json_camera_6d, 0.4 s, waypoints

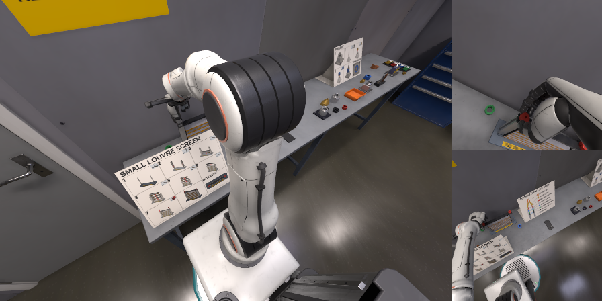R -233 -144 805, 0 62 79, -43 -71 56, 18, tips 22 47 176, 34 84 178, 9 88 178, -14 61 79, -31 59 72. Base. Head -34 52. Camera 778, 0 -62 -79
{"arm": {"position": [-0.233, -0.144, 0.805], "rotation": [-0.901, 0.338, -0.272, -0.434, -0.709, 0.556], "gripper": 0.018, "thumb": [0.022, 0.047, 0.176], "index": [0.034, 0.084, 0.178], "middle": [0.009, 0.088, 0.178], "ring": [-0.014, 0.061, 0.079], "little": [-0.031, 0.059, 0.072]}, "base": [0.000, 0.000, 0.000], "head": [-0.592, 0.907]}

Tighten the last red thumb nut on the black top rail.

{"arm": {"position": [-0.233, -0.145, 0.805], "rotation": [-0.968, 0.199, -0.156, -0.253, -0.764, 0.593], "gripper": 0.003, "thumb": [0.024, 0.062, 0.171], "index": [0.032, 0.077, 0.175], "middle": [0.009, 0.081, 0.175], "ring": [-0.015, 0.061, 0.079], "little": [-0.031, 0.059, 0.072]}, "base": [0.000, 0.000, 0.000], "head": [-0.592, 0.907]}
